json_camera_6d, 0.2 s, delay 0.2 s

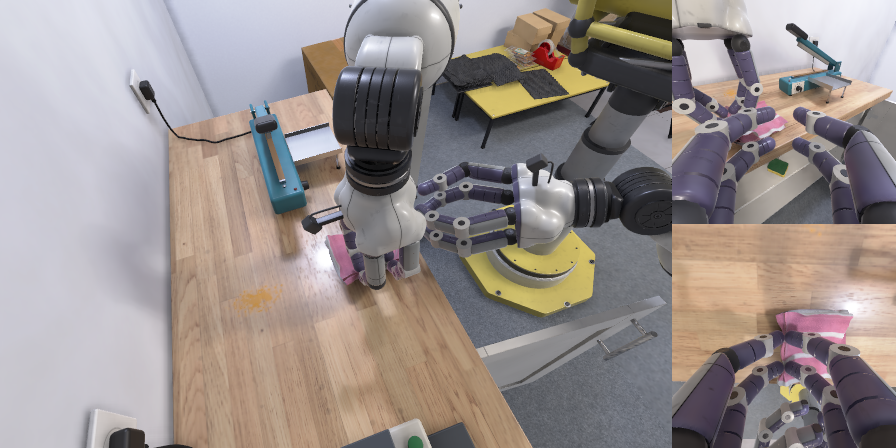R 78 75 634, 9 60 80, -35 -73 59, 0, tips 29 -11 236, 29 14 236, -29 13 236, -29 -13 236. L 188 -30 672, -91 2 42, 24 -79 57, 28, tips 29 27 234, 29 -27 235, -29 -27 235, -29 27 235. Camera 1469, -8 -60 -79
{"right": {"position": [0.078, 0.075, 0.634], "rotation": [-0.932, 0.334, -0.142, -0.351, -0.729, 0.588], "gripper": 0.000, "thumb": [0.029, -0.011, 0.236], "index": [0.029, 0.014, 0.236], "middle": [-0.029, 0.013, 0.236], "ring": [-0.029, -0.013, 0.236]}, "left": {"position": [0.188, -0.030, 0.672], "rotation": [-0.343, -0.617, -0.709, 0.243, -0.787, 0.567], "gripper": 0.028, "thumb": [0.029, 0.027, 0.234], "index": [0.029, -0.027, 0.235], "middle": [-0.029, -0.027, 0.235], "ring": [-0.029, 0.027, 0.235]}}

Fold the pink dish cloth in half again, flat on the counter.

{"right": {"position": [0.085, 0.102, 0.638], "rotation": [-0.932, 0.328, -0.152, -0.352, -0.728, 0.589], "gripper": 0.000, "thumb": [0.029, 0.021, 0.219], "index": [0.029, -0.031, 0.211], "middle": [-0.029, -0.031, 0.211], "ring": [-0.029, 0.031, 0.211]}, "left": {"position": [0.188, -0.030, 0.672], "rotation": [-0.343, -0.617, -0.709, 0.245, -0.787, 0.566], "gripper": 0.028, "thumb": [0.029, 0.027, 0.234], "index": [0.029, -0.027, 0.234], "middle": [-0.029, -0.027, 0.235], "ring": [-0.029, 0.028, 0.235]}}
